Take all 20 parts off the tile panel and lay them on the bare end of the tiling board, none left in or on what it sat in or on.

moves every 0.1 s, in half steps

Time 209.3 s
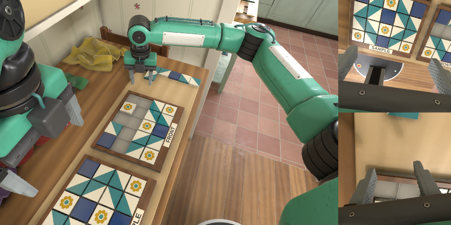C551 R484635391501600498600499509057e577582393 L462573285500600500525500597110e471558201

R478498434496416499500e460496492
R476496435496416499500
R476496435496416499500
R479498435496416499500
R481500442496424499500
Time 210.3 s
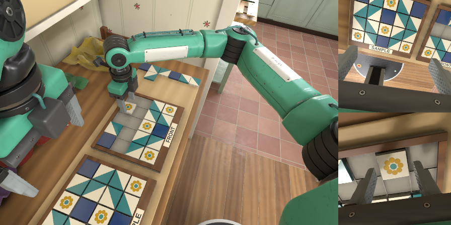C551 R474637366506600498531500595057e562583389 L462573285500600500525500597110e471558202

hold
R503498497
hold
hold
R501500496
R503504494500498500500
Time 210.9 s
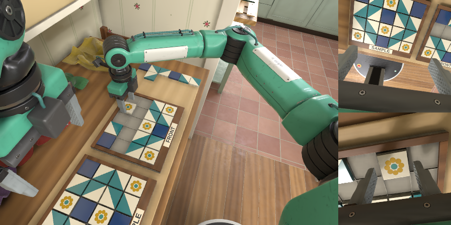C551 R474638366507600498531500595057e562583389 L462573285500600500525500597110e471558202

R503514494
R503522497
R503516497
R503504497500500500485
hold
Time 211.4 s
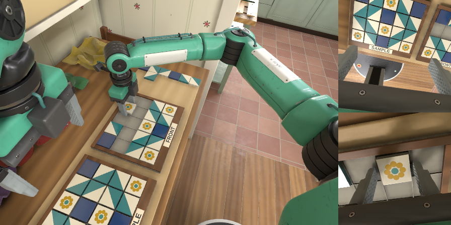C551 R474641366507600498530500595046e562584389 L462573285500600500525500597110e471558202

R501498499
R501498499
R501496499
R501486499500500500496
R501474499500502500500
R504470504501510501500
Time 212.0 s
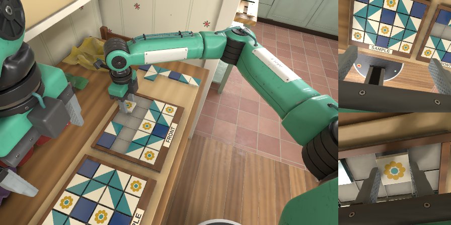C551 R474638366507600497531500595045e562583389 L462573285500600500525500597110e471558202

R507472513501520501500
R513478530501538501500
R518486545503556500500
R523494556504572501500
R525496563504580501500e537492511
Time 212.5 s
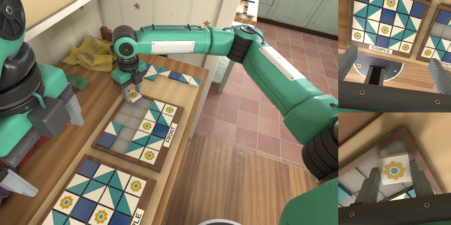C551 R479635377504600497572499570045e568583391 L462573285500600500525500597110e471558202

R528496566506584503500
R528496566506586503500
R528498566504586501500
R526500568504584501500
R523504559504576501500
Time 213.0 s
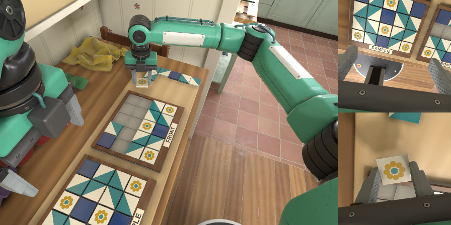C551 R485635396501600498600499499045e578582393 L462573285500600500525500597110e471558201

R520510551504566501500
R516518535504546501500
R510524521501528501500
R506526508501514501500
R503526503e494498500
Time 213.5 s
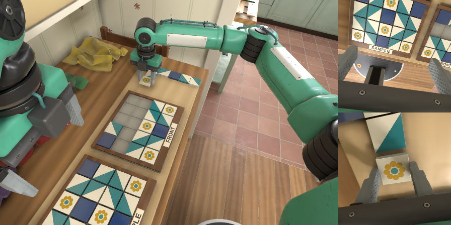C551 R488641403500600500595500468045e582584394 L462573285500600500525500597110e471558201

R503520503e496500499
R504510504
R504506501
R503500500
hold
hold
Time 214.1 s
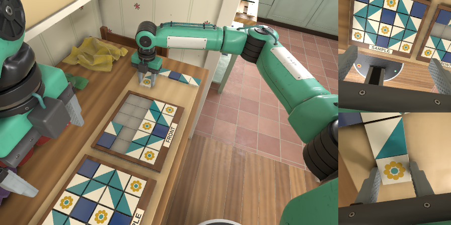C551 R488644404499600500595501468045e582584394 L462573285500600500525500597110e471558201

R501500499500500500514
R501500499500500500512
hold
hold
R503494497
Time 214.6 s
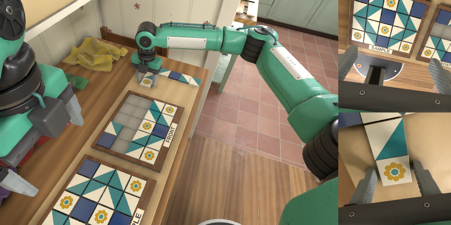C551 R488645404499600500595500468057e582584394 L462573285500600500525501597110e471558201

R503480497
R501466496
R496456487
R493456476
R484466454
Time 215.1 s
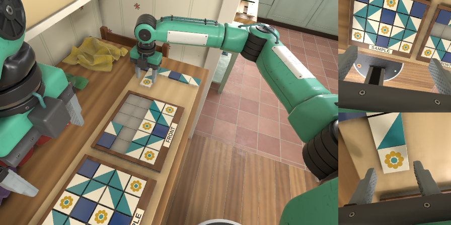C551 R488637402499600500595501468057e582582394 L463573285500600500525500597110e471558201

R476482432
R469492417
R468496407e455496492
R465496401
R466496403
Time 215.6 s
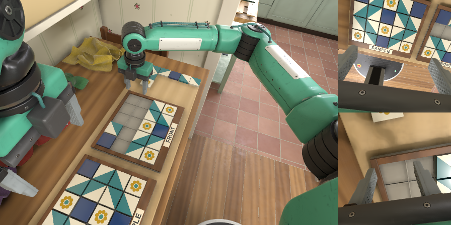C551 R479635380499600500595501468057e573582392 L462573285500600500525500597110e471558201

R466498403
R466498403
R466498403e439498480
R466498406
R469500411500500500500
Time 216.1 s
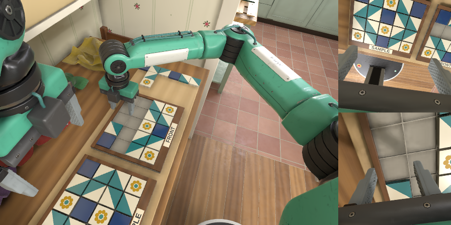C551 R470635355499600500595501468057e558582388 L462573285500600500525501597110e471558201

R474506424
R482512446
R491514466
R497510483
hold
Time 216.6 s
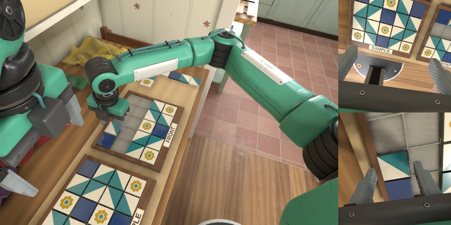C551 R465638342500600500595500468057e550584384 L462573285500600500525500597110e471558202

hold
hold
R500510497
R500522497
R500518497
